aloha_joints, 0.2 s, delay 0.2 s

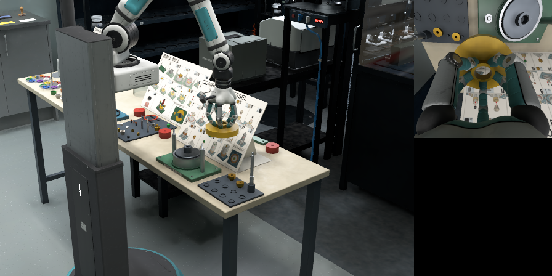R joints 53 29 127 0 24 -90, 304 -324 1052, 0 0 -100, 80 60 0, 38, tips 0 -27 146, 26 -8 146, 16 22 146, -15 22 146, -25 -8 146. Torso joints 902. Base. Camera -1004 -1856 1855, 58 72 -40, 78 -62 1
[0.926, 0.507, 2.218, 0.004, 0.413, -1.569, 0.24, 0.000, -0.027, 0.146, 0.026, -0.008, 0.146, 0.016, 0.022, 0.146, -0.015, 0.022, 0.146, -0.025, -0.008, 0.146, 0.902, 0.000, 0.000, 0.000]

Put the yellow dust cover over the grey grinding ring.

[0.927, 0.498, 2.228, 0.005, 0.410, -1.570, 0.14, 0.000, 0.003, 0.128, -0.014, 0.002, 0.117, -0.008, -0.012, 0.117, 0.007, -0.013, 0.117, 0.013, 0.006, 0.116, 0.902, -0.025, 0.030, 0.000]
